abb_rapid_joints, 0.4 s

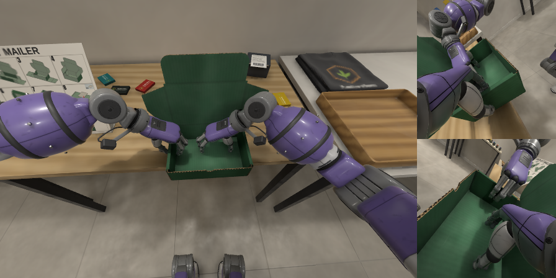R joints 66 30 -48 102 70 -74 -39, 452 -26 796, 1 1 -100, 6 100 1, 81, tips 15 -2 124, 23 94 126, 6 94 124, -10 40 65. L joints 87 58 -75 113 91 -54 -40, 425 118 830, 3 0 -100, -8 100 -1, 23, tips 15 -27 124, 24 -66 125, 6 -66 125, -10 -39 64. Torso joints 392. Base. Head 0 55. Camera 169 0 1260, 58 0 -82, 0 -100 0
T_ROB_R: MoveAbsJ [66.1,30.4,-47.9,101.5,70.2,-73.9,-38.8], vmax, fine, tool0;
T_ROB_R: g_MoveTo 81.3;
T_ROB_R: Set_thumb [14.7,-2.2,124.5];
T_ROB_R: Set_index [23.2,94.5,125.5];
T_ROB_R: Set_middle [5.6,93.7,124.4];
T_ROB_R: Set_ring [-10.3,40.1,65.3];
T_ROB_L: MoveAbsJ [86.9,57.5,-74.6,113.4,91.0,-53.6,-39.5], vmax, fine, tool0;
T_ROB_L: g_MoveTo 23.4;
T_ROB_L: Set_thumb [14.9,-27.4,124.2];
T_ROB_L: Set_index [23.8,-65.7,125.2];
T_ROB_L: Set_middle [5.9,-65.9,124.9];
T_ROB_L: Set_ring [-9.6,-39.2,64.3];
Set_torso [391.6];
Set_base [0.0,0.0,0.0];
Set_head [0.0,55.0];

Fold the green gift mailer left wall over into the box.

T_ROB_R: MoveAbsJ [69.3,32.1,-45.5,105.2,73.5,-78.3,-34.9], vmax, fine, tool0;
T_ROB_R: g_MoveTo 49.7;
T_ROB_R: Set_thumb [15.8,22.7,123.6];
T_ROB_R: Set_index [23.3,81.6,125.6];
T_ROB_R: Set_middle [5.9,81.7,123.8];
T_ROB_R: Set_ring [-10.3,40.1,62.3];
T_ROB_L: MoveAbsJ [86.3,56.7,-75.3,111.6,91.5,-54.2,-40.3], vmax, fine, tool0;
T_ROB_L: g_MoveTo 23.9;
T_ROB_L: Set_thumb [14.6,-26.9,123.7];
T_ROB_L: Set_index [23.8,-65.9,125.3];
T_ROB_L: Set_middle [5.9,-65.7,124.8];
T_ROB_L: Set_ring [-10.7,-41.7,75.0];
Set_base [0.0,-0.1,0.0];
Set_head [0.2,54.8];
